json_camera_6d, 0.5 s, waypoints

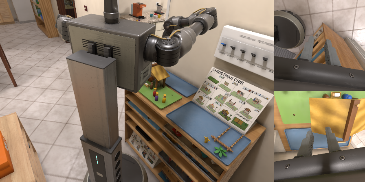R 203 -218 1284, -7 74 67, -77 -47 44, 28. L -311 -185 1455, -3 80 60, 47 -51 72, 25. Base. Camera 862, 4 -80 -59
{"right": {"position": [0.203, -0.218, 1.284], "rotation": [-0.640, 0.485, -0.596, -0.765, -0.471, 0.439], "gripper": 0.028}, "left": {"position": [-0.311, -0.185, 1.455], "rotation": [-0.882, -0.305, 0.358, 0.469, -0.515, 0.718], "gripper": 0.025}, "base": [0.000, 0.000, 0.000]}

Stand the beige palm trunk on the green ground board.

{"right": {"position": [0.297, -0.066, 1.189], "rotation": [-0.281, 0.718, -0.637, -0.943, -0.331, 0.043], "gripper": 0.025}, "left": {"position": [-0.311, -0.186, 1.456], "rotation": [-0.882, -0.305, 0.358, 0.469, -0.515, 0.717], "gripper": 0.025}, "base": [0.000, 0.000, 0.000]}
